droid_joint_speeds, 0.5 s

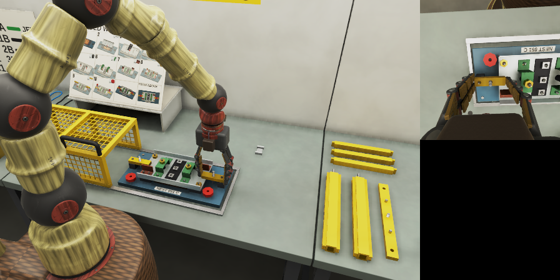R joints 35 -1 37 107 0 36 148, 398 -257 881, 0 0 -100, 6 100 0, 77. Torso joints 157. Camera -364 -461 1603, 77 22 -60, 25 -97 -2

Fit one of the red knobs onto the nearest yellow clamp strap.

[0.00, 0.00, -0.01, 0.00, 0.00, 0.00, -0.01, 0.30, 0.006]
